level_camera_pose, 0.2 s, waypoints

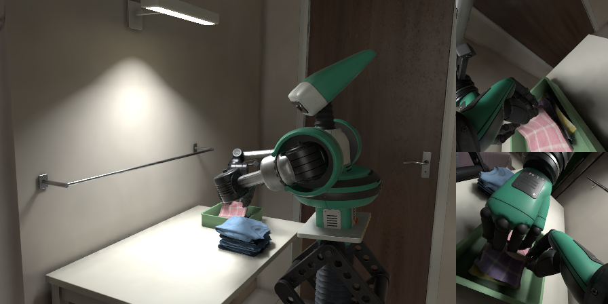R 13 501 1782, -2 100 -2, -47 -3 -88, 0, tips 15 36 125, 21 51 126, 4 50 126, -13 47 122, -28 49 109. L 87 501 1745, -15 97 20, -47 11 -87, 0, tips 13 -37 125, 21 -54 126, 4 -50 127, -12 -47 121, -27 -49 109. Base. Camera 1414, 0 15 99, 100 -1 0
R503625696498600498453497412000t500500500i500500500m500500500r500500500l500500500 L522625686485597520453511413000t500500500i500500500m500500500r500500500l500500500 B500500500

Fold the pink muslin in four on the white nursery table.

R502621693498600498453497412000t503519493i499490496m500495497r500501500 L520621684485597518452509413000t503481493i499510496m500508496r500499500
